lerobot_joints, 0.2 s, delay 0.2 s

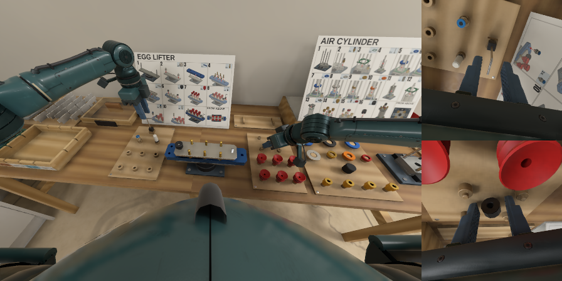R joints 99 62 -122 119 56 -46 53, 472 -243 17, 47 16 -87, -32 95 -1, 38. L joints 87 40 -83 75 86 -94 -60, 557 261 107, 0 0 -100, 100 -7 0, 29. Torso joints 317. Base. Head 0 49. Camera 107 0 454, 66 0 -75, 0 -100 0
{"right_j1.pos": 99.0, "right_j2.pos": 62.3, "right_j3.pos": -122.2, "right_j4.pos": 119.0, "right_j5.pos": 55.7, "right_j6.pos": -45.9, "right_j7.pos": 53.1, "right_grip.pos": 34, "left_j1.pos": 86.8, "left_j2.pos": 40.4, "left_j3.pos": -82.7, "left_j4.pos": 75.4, "left_j5.pos": 86.2, "left_j6.pos": -94.3, "left_j7.pos": -59.5, "left_grip.pos": 26, "t1.pos": 317.0, "forward.pos": 0.0, "left.pos": 0.0, "turn_left.pos": 0.0, "pan.pos": -0.1, "tilt.pos": 48.7}

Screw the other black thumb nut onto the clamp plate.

{"right_j1.pos": 99.0, "right_j2.pos": 62.3, "right_j3.pos": -122.2, "right_j4.pos": 119.0, "right_j5.pos": 55.7, "right_j6.pos": -45.9, "right_j7.pos": 53.1, "right_grip.pos": 14, "left_j1.pos": 86.8, "left_j2.pos": 40.4, "left_j3.pos": -82.7, "left_j4.pos": 75.4, "left_j5.pos": 86.2, "left_j6.pos": -94.3, "left_j7.pos": -59.5, "left_grip.pos": 26, "t1.pos": 317.0, "forward.pos": 0.0, "left.pos": 0.0, "turn_left.pos": 0.0, "pan.pos": -0.1, "tilt.pos": 48.7}
